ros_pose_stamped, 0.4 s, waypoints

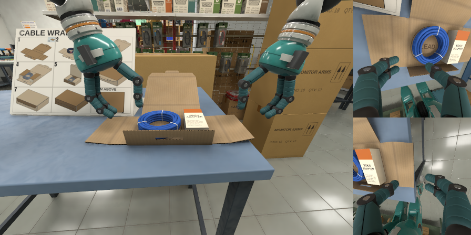R 395 -352 932, 10 25 -96, -38 -88 -27, 55, tips 0 -37 145, 12 35 146, -12 35 146. L 518 -52 942, -11 -27 -96, -37 -88 29, 55, tips 0 37 146, 12 -35 147, -12 -35 147. Base. Head -25 27. Camera 191 -39 1065, 81 -38 -46, -42 -91 0
right_pose: {position: {x: 0.3950, y: -0.3516, z: 0.9319}, orientation: {x: -0.970, y: 0.201, z: -0.026, w: 0.132}}
right_gripper: {position: 0.0551}
right_thumb: {thumb_x: 0.0000, thumb_y: -0.0369, thumb_z: 0.1450}
right_index: {index_x: 0.0115, index_y: 0.0352, index_z: 0.1464}
right_middle: {middle_x: -0.0115, middle_y: 0.0353, middle_z: 0.1464}
left_pose: {position: {x: 0.5178, y: -0.0520, z: 0.9421}, orientation: {x: 0.970, y: -0.196, z: -0.026, w: 0.144}}
left_gripper: {position: 0.0546}
left_thumb: {thumb_x: 0.0000, thumb_y: 0.0365, thumb_z: 0.1455}
left_index: {index_x: 0.0115, index_y: -0.0352, index_z: 0.1467}
left_middle: {middle_x: -0.0115, middle_y: -0.0351, middle_z: 0.1467}
base: {forward: 0.0000, left: 0.0000, turn_left: 0.000}
head: {pan: -0.435, tilt: 0.473}

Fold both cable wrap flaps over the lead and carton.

right_pose: {position: {x: 0.4274, y: -0.3680, z: 0.9163}, orientation: {x: -0.948, y: 0.209, z: -0.084, w: 0.226}}
right_gripper: {position: 0.0554}
right_thumb: {thumb_x: 0.0000, thumb_y: -0.0371, thumb_z: 0.1451}
right_index: {index_x: 0.0115, index_y: 0.0352, index_z: 0.1463}
right_middle: {middle_x: -0.0115, middle_y: 0.0355, middle_z: 0.1464}
left_pose: {position: {x: 0.5028, y: -0.0565, z: 0.9466}, orientation: {x: 0.962, y: -0.171, z: 0.140, w: 0.162}}
left_gripper: {position: 0.0548}
left_thumb: {thumb_x: 0.0000, thumb_y: 0.0369, thumb_z: 0.1459}
left_index: {index_x: 0.0115, index_y: -0.0351, index_z: 0.1468}
left_middle: {middle_x: -0.0115, middle_y: -0.0355, middle_z: 0.1468}
